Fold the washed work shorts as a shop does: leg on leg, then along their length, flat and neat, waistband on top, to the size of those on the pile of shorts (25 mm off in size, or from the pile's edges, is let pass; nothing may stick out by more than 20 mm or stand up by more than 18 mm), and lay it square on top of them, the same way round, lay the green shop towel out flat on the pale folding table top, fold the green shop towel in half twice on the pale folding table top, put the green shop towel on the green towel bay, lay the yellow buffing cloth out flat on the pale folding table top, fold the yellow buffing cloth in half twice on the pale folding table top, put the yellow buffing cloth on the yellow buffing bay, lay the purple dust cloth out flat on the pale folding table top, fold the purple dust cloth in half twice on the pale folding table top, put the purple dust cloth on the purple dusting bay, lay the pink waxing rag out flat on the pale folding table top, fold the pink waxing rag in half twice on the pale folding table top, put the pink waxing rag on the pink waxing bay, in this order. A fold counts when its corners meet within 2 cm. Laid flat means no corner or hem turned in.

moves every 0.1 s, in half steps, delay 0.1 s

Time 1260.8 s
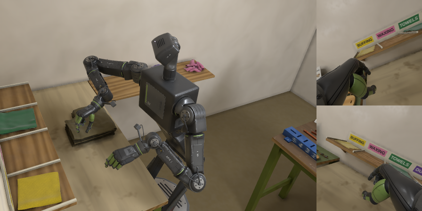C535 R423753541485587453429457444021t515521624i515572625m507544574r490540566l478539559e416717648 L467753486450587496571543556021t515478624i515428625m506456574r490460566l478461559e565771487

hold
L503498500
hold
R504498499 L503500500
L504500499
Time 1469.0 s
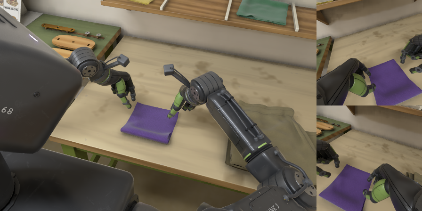C543 R516654407457590501529513595014t515527624i515567626m506544574r490540566l479540559e566623318 L482654418536590477472487405014t515473625i515432625m506456574r490460566l479461560e392630374

R471500447 L489502434
R476498453 L491504442
R482500461500498502500 L494504452498500498500
R486502467 L494506464
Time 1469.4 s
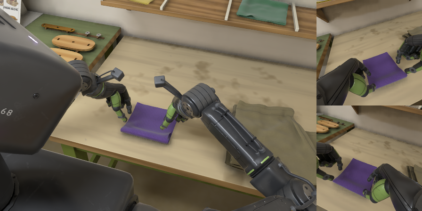C543 R510654396457590500529513595014t515527624i515567626m506544574r490540566l479540559e569625312 L480655404536590477472487405014t515473625i515432625m506456574r490460566l479461560e386633371

R489506477 L495508476
R493512486 L497512486
R496526492 L500524492
R500536494 L500536496
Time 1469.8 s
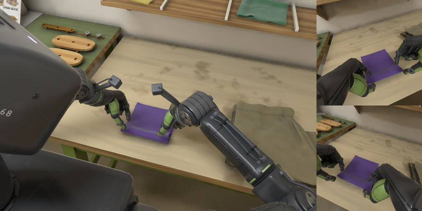C543 R508657392456590500528514595014t515527624i515567626m506544574r490540566l479540559e569626309 L480658400537590476472486405014t515473625i515432625m506456574r490460566l479461560e384636369

R500538496 L498538498
R498532498 L498534500
R498518498 L498520500
hold
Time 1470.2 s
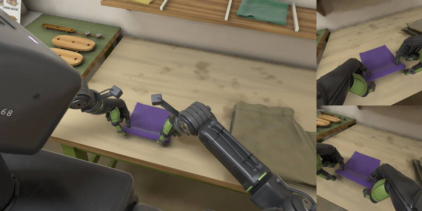C543 R508665391456590500528514595014t515527624i515567626m506544574r490540566l479540559e569630307 L480666400537590476471486405014t515473625i515432625m506456574r490460566l479461560e383639366

hold
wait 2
R498504498 L500500498
R496510496 L500502498
R494508494 L500500494
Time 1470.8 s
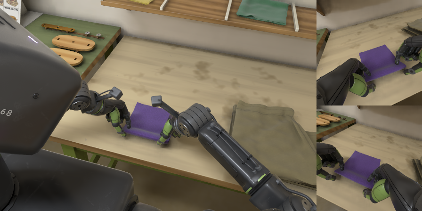C543 R508666391456590500528514595014t515527624i515567626m506544574r490540566l479540559e568630306 L480666400537590476472486405014t515473625i515432625m506456574r490460566l479461560e383639365

R496502492 L498498490
R496498490 L497498488
R495498488 L497498488
R496498490 L498496490
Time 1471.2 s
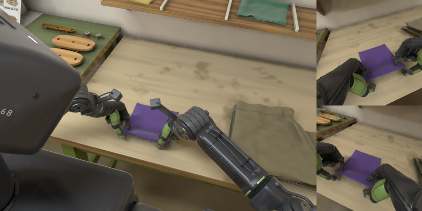C543 R507666390456590500528514595014t515527624i515567626m506544574r490540566l479540559e568631306 L480667398537590476472486405014t515473625i515432625m506456574r490460566l479461560e383639365

R496498492 L498496492
R496498494 L500498494
R498498496 L500498496
hold
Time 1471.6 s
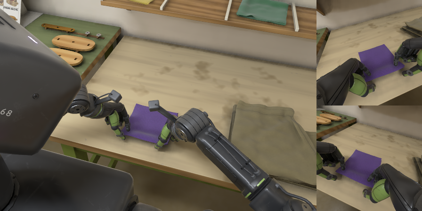C543 R507667389456590500528514595014t515527624i515567626m506544574r490540566l479540559e569631305 L479666397537590476472486405014t515473625i515432625m506456574r490460566l479461560e383640365

hold
R498498494 L498498496
R498500492 L498498494
R498500490 L498500494
R498500492 L498502494
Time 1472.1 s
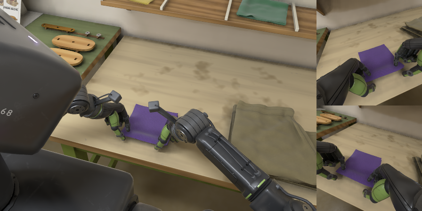C543 R507667388456590500528514595014t515527624i515567626m506544574r490540566l479540559e569631304 L479666396537590476472486405014t515473625i515432625m506456574r490460566l479461560e382640364

R498498494 L498500494
hold
hold
hold
